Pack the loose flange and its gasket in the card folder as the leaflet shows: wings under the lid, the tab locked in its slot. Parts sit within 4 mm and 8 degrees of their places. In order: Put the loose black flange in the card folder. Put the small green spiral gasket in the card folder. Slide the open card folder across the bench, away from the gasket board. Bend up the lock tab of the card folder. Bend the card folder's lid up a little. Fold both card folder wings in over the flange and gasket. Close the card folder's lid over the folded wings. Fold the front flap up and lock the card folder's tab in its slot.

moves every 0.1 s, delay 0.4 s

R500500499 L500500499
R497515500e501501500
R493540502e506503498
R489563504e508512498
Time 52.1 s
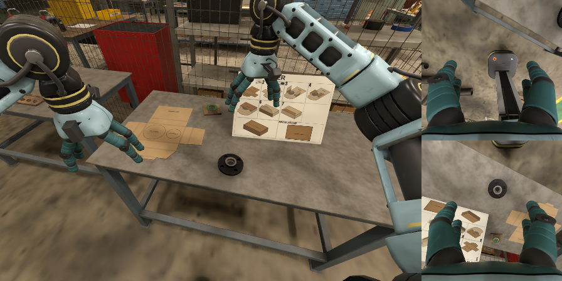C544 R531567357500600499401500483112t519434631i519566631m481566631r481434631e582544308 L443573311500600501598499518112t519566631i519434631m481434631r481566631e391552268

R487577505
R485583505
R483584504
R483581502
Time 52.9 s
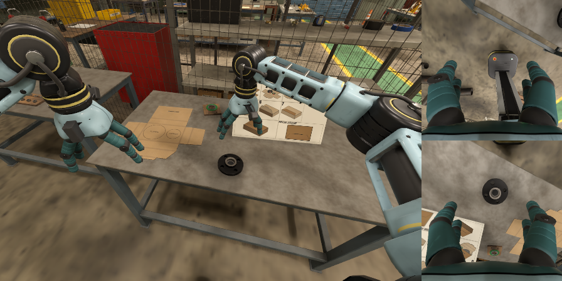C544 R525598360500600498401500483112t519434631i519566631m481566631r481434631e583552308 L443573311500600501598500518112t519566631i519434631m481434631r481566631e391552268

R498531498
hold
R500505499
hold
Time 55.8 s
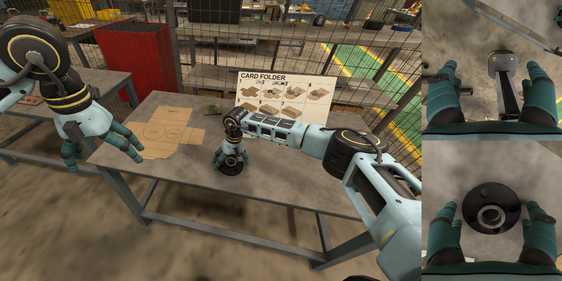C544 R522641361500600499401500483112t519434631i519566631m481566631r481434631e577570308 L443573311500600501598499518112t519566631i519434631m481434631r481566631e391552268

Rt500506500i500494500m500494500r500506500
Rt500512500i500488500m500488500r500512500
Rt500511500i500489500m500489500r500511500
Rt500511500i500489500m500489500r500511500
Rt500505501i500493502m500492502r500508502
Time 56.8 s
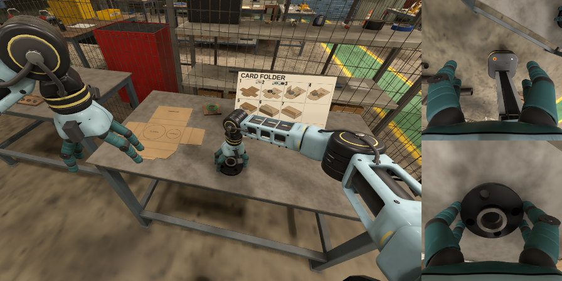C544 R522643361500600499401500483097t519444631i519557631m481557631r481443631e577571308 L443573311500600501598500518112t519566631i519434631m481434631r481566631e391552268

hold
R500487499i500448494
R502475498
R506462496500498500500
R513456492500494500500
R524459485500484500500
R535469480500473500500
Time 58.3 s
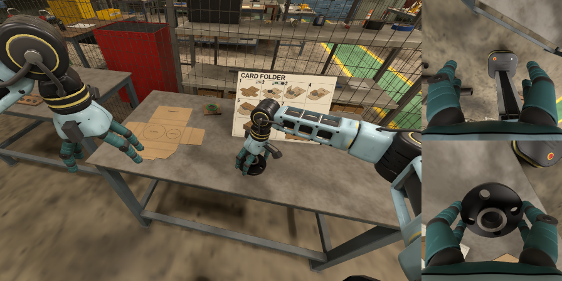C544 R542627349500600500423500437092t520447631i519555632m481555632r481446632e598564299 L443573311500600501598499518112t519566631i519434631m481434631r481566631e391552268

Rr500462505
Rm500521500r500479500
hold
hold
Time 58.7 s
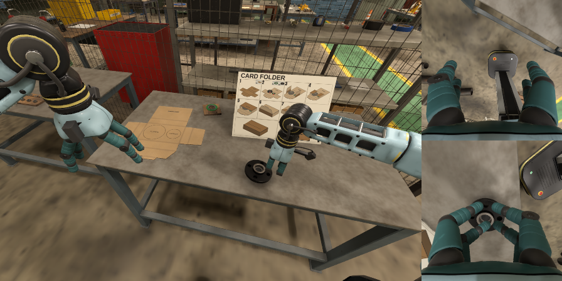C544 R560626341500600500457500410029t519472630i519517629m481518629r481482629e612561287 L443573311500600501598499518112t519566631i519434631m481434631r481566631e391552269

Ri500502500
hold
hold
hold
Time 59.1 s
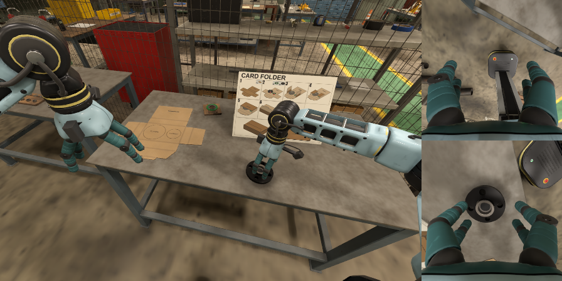C544 R551626345500600500438500422079t519452631i519547631m481547631r481453631e608562292 L443574311500600501598499518112t519566631i519434631m481434631r481566631e391552268

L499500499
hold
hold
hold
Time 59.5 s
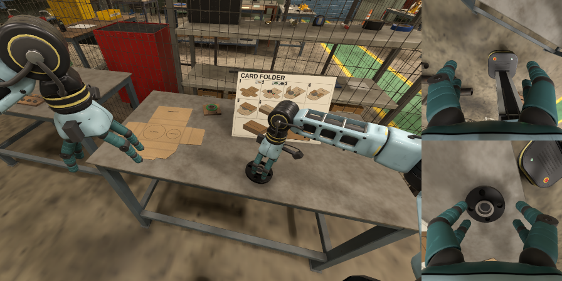C544 R551625345500600500438500422080t519452631i519548631m481548631r481452631e607563292 L443573311500600501598500518112t519566631i519434631m481434631r481566631e391552269

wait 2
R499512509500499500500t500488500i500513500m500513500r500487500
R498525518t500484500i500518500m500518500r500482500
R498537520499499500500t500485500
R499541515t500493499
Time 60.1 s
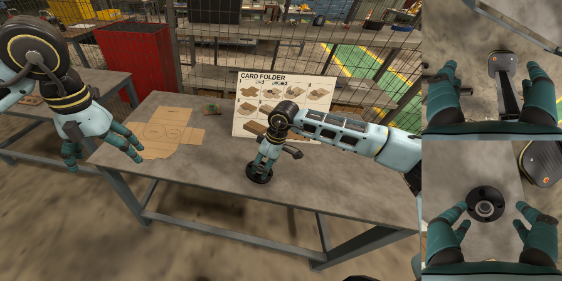C544 R551626345500600500438500422080t519452631i519548631m481548631r481452631e607563292 L443573311500600501598500518112t519566631i519434631m481434631r481566631e391552268

R500537507
R500530502
R500520499
hold
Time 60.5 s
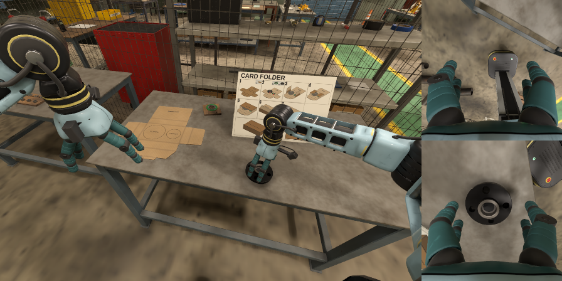C544 R550633350500600499438499421112t519435632i519565631m481564631r481436631e604565295 L443573311500600501598500518112t519566631i519434631m481434631r481566631e391552268

R500504499
hold
hold
hold
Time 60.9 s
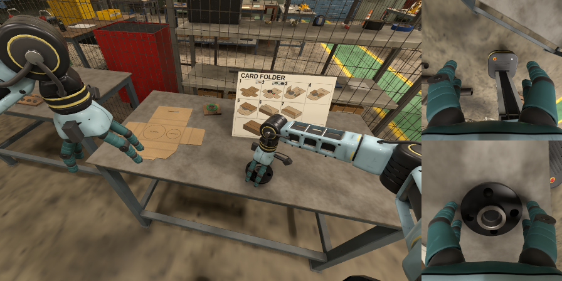C544 R550642351500600499439499421112t519434631i519566631m481566631r481434631e601569296 L443573311500600501598500518112t519566631i519434631m481434631r481566631e391552268

Rt500512500i500488500m500488500r500512500
Rt500513500
Rt500512500i500489500m500489500r500511500
Rt500501500i500499500m500499500r500501500
Rt500512502i500482503m500481503r500518503
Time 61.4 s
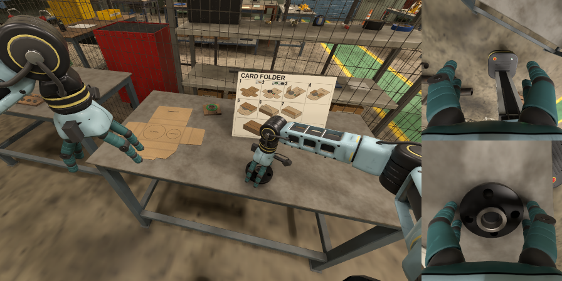C544 R550643351500600499439499421112t519435631i519566631m481565631r481435631e601569296 L443573311500600501598500518112t519566631i519434631m481434631r481566631e391552268

Rt500526502i500461501m500461501r500538501
Rt500536499i500447495m500447495r500552495
hold
hold
hold
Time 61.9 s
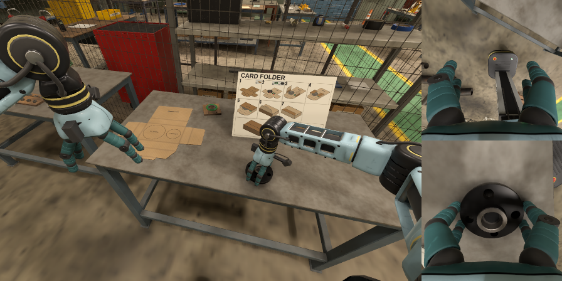C544 R550643351500600499439499421098t519443631i519557631m481557631r481443631e601569296 L443573311500600501598500518112t519566631i519434631m481434631r481566631e391552268

hold
R500485498
R501471497500499499500
R506458493501495500500e512481494
R514454486500489500500
R525458477500477500500
R535468469500467500500
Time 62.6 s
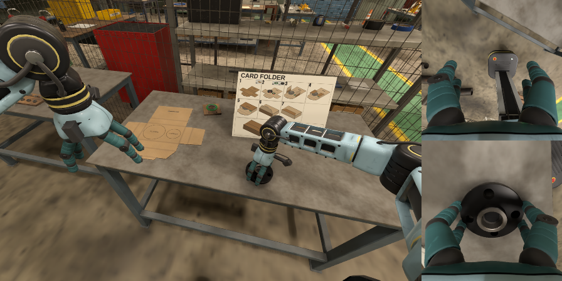C544 R550642351500600499439499421094t520446631i519556632m481556632r481445632e601569296 L443573311500600501598500518112t519566631i519434631m481434631r481566631e391552268

R543477463500459500500
R545483460500457500500
R534488469500467500500
R520492481
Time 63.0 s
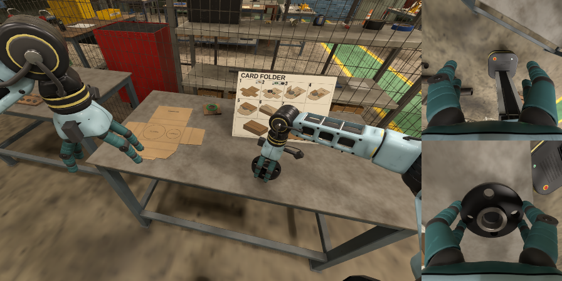C544 R555630346500600499451500413094t520446631i519556632m481556632r481445632e607563292 L443573311500600501598500518112t519566631i519434631m481434631r481566631e391552268

hold
R502496497
hold
hold
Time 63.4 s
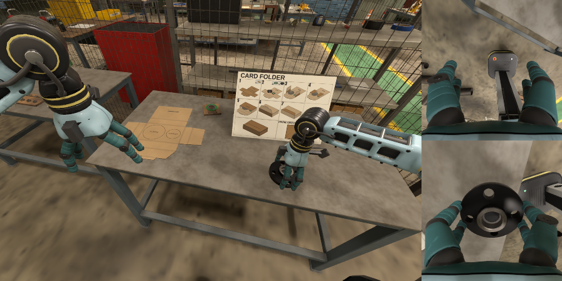C544 R567626336500600500489500401094t520446631i519556632m481556632r481445632e617560279 L443573311500600501598500518112t519566631i519434631m481434631r481566631e390552268

hold
B504502504
Rt498534499i501448494m501448494r501550494 B511504511
Ri501449494m501448494r501550494 B520508519
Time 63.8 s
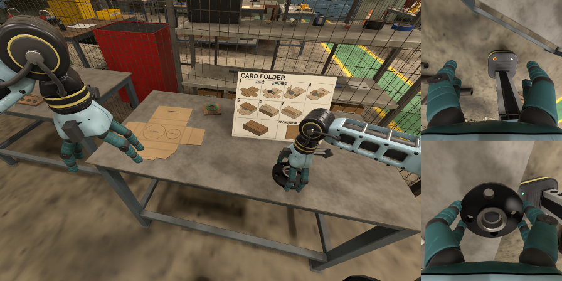C544 R569625335500600500493500400094t520446631i519556632m481556632r481445632e619559276 L443573311500600501598500518112t519566631i519434631m481434631r481566631e391552268

Ri501449494m501449494r501550494 B528511526
Ri501449494m501449494r501550494 B535514533
R498496500500500499500i502448494m502449494r502550494 B541517539
R499496498i502448494m502449494r502550494 B547520544
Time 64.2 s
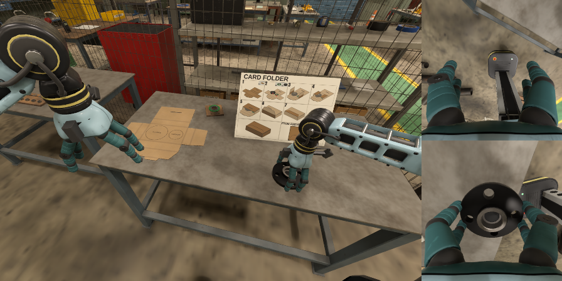C544 R568625335500600500493500400094t520446631i519556632m481556632r481445632e619559276 L443573311500600501598500518112t519566631i519434631m481434631r481566631e390552269

Ri502449495m502449495r502550495 B551522548
Ri502449495m502449495r502550495 B554523552
Ri502448494m502449494r502550494 B556524555
Ri502448494m502449494r502550494 B558525556
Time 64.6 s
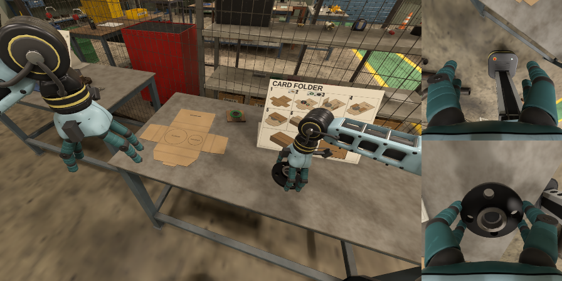C544 R568626335500600500493500400094t520446631i519556632m481556632r481445632e620559273 L443573311500600501598500518112t519566631i519434631m481434631r481566631e392552268

Ri502448494m502449494r502550494 B558525555
Rt498534499i502448495m502449495r502550495 B556524553
Ri502448495m502449495r502550495 B553523551
Ri502448494m502449494r502550494 B549521548
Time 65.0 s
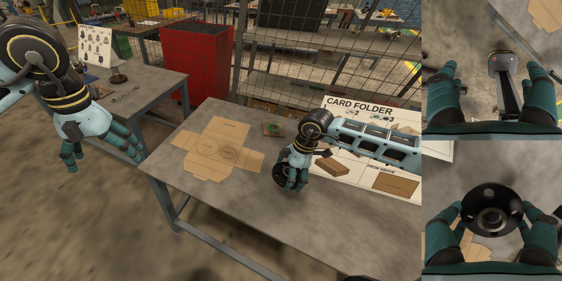C544 R569626335501600500493500400094t520446631i519556632m481556632r481445632e621559271 L443573311500600501598500518112t519566631i519434631m481434631r481566631e393552267

Ri502448494m502449494r502550494 B545519543
Ri502448495m502449495r502550495 B539516537
Ri502448495m502449495r502550495 B533513531
Ri502448494m502448494r502549494 B525510524
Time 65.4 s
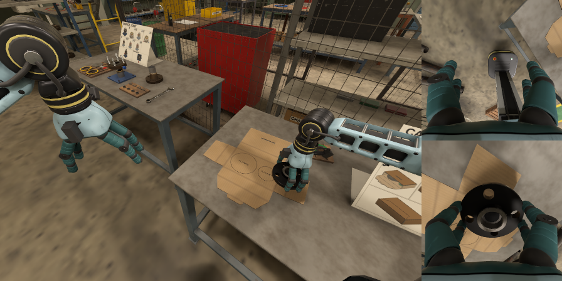C545 R569625334501600499493499400094t520446631i519556632m481556632r481445632e621559271 L443573311500600501598500518112t519566631i519434631m481434631r481566631e393552267

Ri502448494m502448494r502549494 B517507516
Ri502448494m502449494r502549494 B509503508
Ri502448494m502449494r502549494
Ri502448494m502449494r502549494
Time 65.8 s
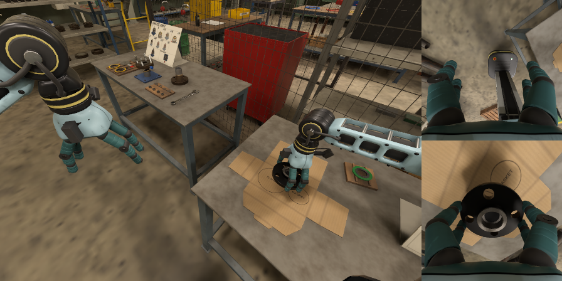C545 R569625334501600499493499400094t520446631i519556632m481556632r481445632e621559273 L443573310500600501598499518112t519566631i519434631m481434631r481566631e392552267

Ri502448495m502448495r502549495
Ri503448495m503448495r503549495
Ri503448495m503448495r503549495
Ri503448494m503448494r503549494
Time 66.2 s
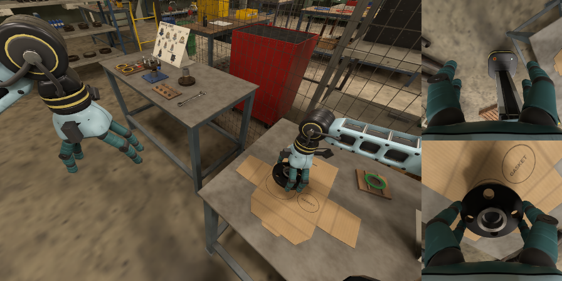C544 R569625334501600500493500400094t520446631i519556632m481556632r481445632e619559276 L443573310500600501598499518112t519566631i519434631m481434631r481566631e391552268

Ri503448494m503448494r503549494
Ri503448494m503448494r503549494
Ri503448494m503448494r503549494
Ri503448494m503448494r503549494
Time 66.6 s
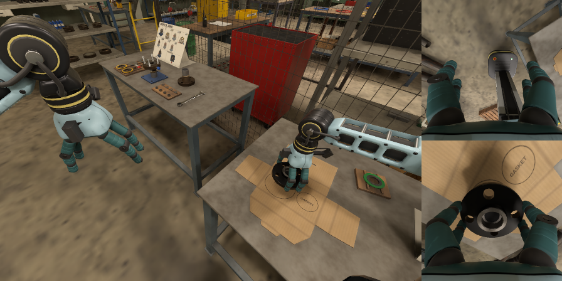C544 R569625335501600499493500400094t520446631i519556632m481556632r481445632e619559277 L443573311500600501598500518112t519566631i519434631m481434631r481566631e391552268

Ri503448494m503448494r503549494
Ri503448494m503448494r503549494
Ri503448494m503448494r503549494
R499499498i503448494m503448494r503549494
R497512499i503448494m503449494r503549494
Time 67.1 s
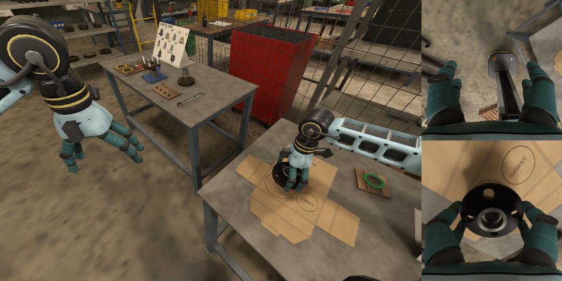C544 R569625335501600500493500400094t520446631i519556632m481556632r481445632e619559277 L443573311500600501598500518112t519566631i519434631m481434631r481566631e390552268

R495524500i503448494m503449494r503549494
R495522500500499500500i503448494m503448494r503549494
R497513499i503448494m503448494r503549494
Ri503448494m503449494r503549494
Ri503448494m503449494r503549494
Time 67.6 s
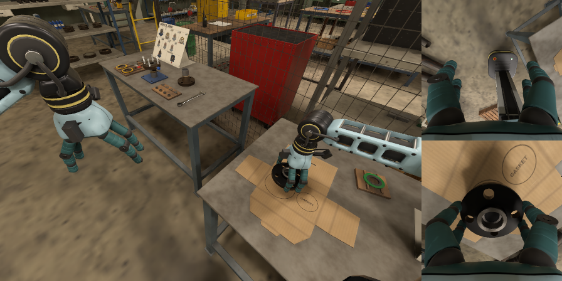C544 R569628335501600500493500400094t520446631i519556632m481556632r481445632e618559277 L443573311500600501598500518112t519566631i519434631m481434631r481566631e390552268

Ri503448494m503449494r503549494
Ri503448494m503449494r503549494
Ri503448494m503449494r503549494
Ri503448494m503449494r503549494
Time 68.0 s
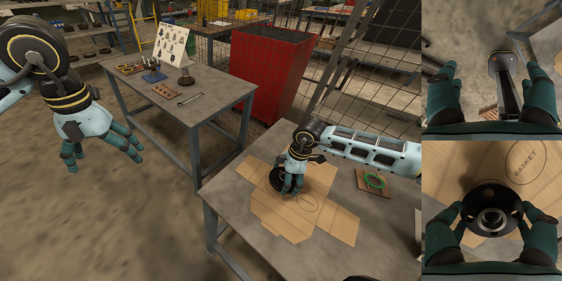C544 R568633335501600499494499400094t520446631i519556632m481556632r481445632e617561278 L443573311500600501598500518112t519566631i519434631m481434631r481566631e390552268

R498495499i503448494m503449494r503549494
Ri504448494m504449494r504549494
Ri504448494m504449494r504549494
R498496498i504448494m504449494r504549494
Ri504448494m504449494r504549494
Ri504448494m504449494r504549494
Rt497535499i504448495m504449495r504549495
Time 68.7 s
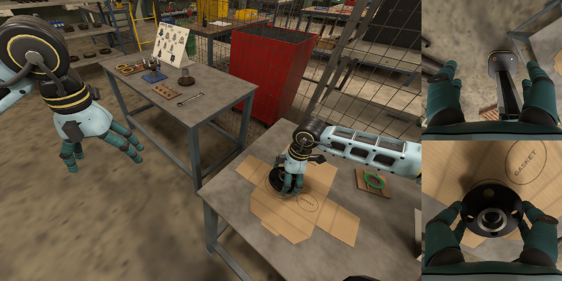C544 R568633335501600499494500400094t520446631i519556632m481556632r481445632e617561278 L443573311500600501598500518112t519566631i519434631m481434631r481566631e390552268

Ri504448495m504449495r504549495
Ri504448494m504449494r504549494
Ri504448494m504448494r504549494
Ri504448495m504448495r504549495
Ri504448495m504448495r504549495
Ri504448495m504448495r504549495
Ri504448494m504448494r504549494
Ri504448494m504448494r504548494
Ri504448495m504448495r504548495
Ri504448495m504448495r504548495
R499504500i504448495m504448495r504548495
R499517502i504448495m504448495r504548495
R498525503500500499500i504448495m504448495r504548495
R499526501i504448494m504448494r504548495
R499518500i504448495m504448495r504548495
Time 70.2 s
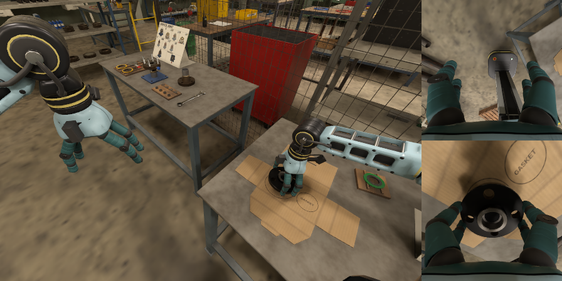C544 R567633335501600500494500400094t519446631i519556632m481556632r481446632e617561279 L443573311500600501598500518112t519566631i519434631m481434631r481566631e390552268

Rt498535499i504448495m504448495r504548495
Ri504448495m504448495r504548495
Ri504448495m504448494r504548495
Ri504448494m504448494r504548495
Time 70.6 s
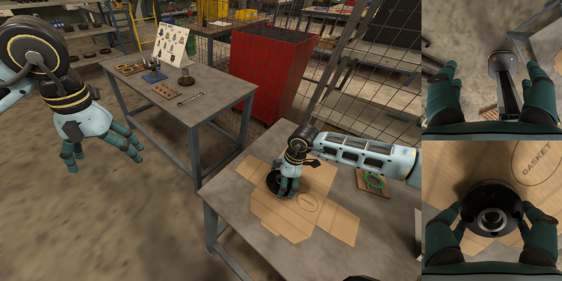C544 R567641336501600499494499400094t519446631i519556632m481556632r481446632e616563281 L443573311500600501598500518112t519566631i519434631m481434631r481566631e390552268

Ri504448494m504448494r504548495
R500497499500500500500i504448495m504448494r504548495
Ri504448495m504448494r504548495
Ri504448494m504448494r504548495
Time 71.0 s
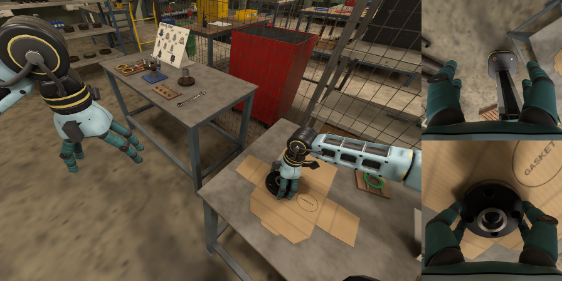C544 R567642336501600499494499400094t519446631i519556632m481556632r481446632e616564281 L443573311500600501598500518112t519566631i519434631m481434631r481566631e391552269

Ri504448495m504448495r504548495
Ri504448495m504448495r504548495
Ri504448495m504448495r504548495
Ri504448495m504448495r504548495
Ri504448495m504448495r504548495
Ri504448495m504448495r504548495
R499499499t499523501i503465500m503466500r503532500
